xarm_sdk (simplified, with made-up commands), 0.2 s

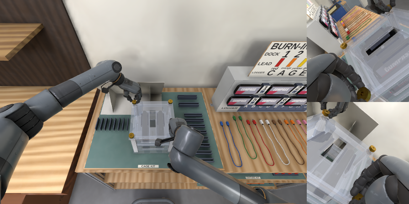R 406 -88 228, 1 1 -100, 100 -4 1, 10, tips 17 35 123, 24 56 123, 6 66 125, -13 57 121. L 608 101 228, 1 0 -100, 1 100 0, 10, tips 17 -32 123, 25 -65 125, 6 -51 122, -13 -55 121. Base. Head -1 52. Camera 128 4 816, 62 -1 -78, -1 -100 0
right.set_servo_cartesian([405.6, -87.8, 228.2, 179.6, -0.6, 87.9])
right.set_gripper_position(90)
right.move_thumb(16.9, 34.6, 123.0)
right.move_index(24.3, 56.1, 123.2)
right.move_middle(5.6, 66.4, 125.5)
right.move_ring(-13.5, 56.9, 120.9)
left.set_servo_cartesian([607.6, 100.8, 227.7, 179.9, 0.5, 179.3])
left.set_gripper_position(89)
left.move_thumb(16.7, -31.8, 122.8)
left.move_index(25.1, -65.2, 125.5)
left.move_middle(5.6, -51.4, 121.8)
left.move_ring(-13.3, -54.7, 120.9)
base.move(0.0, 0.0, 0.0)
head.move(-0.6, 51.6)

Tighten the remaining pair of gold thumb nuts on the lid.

right.set_servo_cartesian([405.8, -93.4, 227.3, 179.6, -0.4, 88.5])
right.set_gripper_position(4)
right.move_thumb(14.1, 55.5, 114.7)
right.move_index(24.5, 52.3, 121.3)
right.move_middle(5.6, 50.5, 119.2)
right.move_ring(-13.6, 57.7, 121.0)
left.set_servo_cartesian([601.6, 95.9, 229.5, 180.0, 0.0, 166.3])
left.set_gripper_position(1)
left.move_thumb(15.8, -54.3, 114.2)
left.move_index(23.1, -44.8, 117.3)
left.move_middle(5.6, -53.5, 122.3)
left.move_ring(-13.7, -54.2, 120.9)
